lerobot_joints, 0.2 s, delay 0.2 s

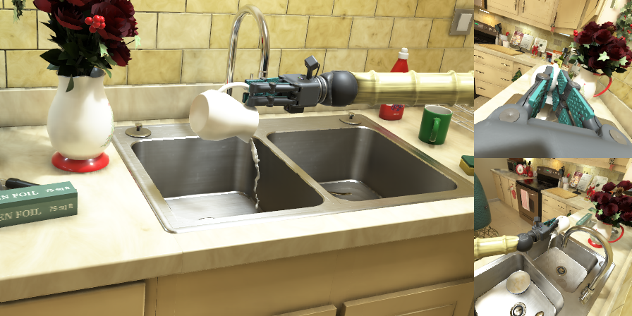R joints 116 77 60 102 17 -29 -103, 810 -394 1137, 64 77 2, 77 -64 -1, 11. Torso joints 583. Camera 400 843 1549, 30 -87 -40, -92 -37 10
{"j1.pos": 115.9, "j2.pos": 77.4, "j3.pos": 60.2, "j4.pos": 101.8, "j5.pos": 16.8, "j6.pos": -28.6, "j7.pos": -103.1, "grip.pos": 9, "t1.pos": 582.8}

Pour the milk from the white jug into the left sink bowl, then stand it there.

{"j1.pos": 103.3, "j2.pos": 79.3, "j3.pos": 69.0, "j4.pos": 100.6, "j5.pos": 37.2, "j6.pos": -39.0, "j7.pos": -124.1, "grip.pos": 0, "t1.pos": 584.0}
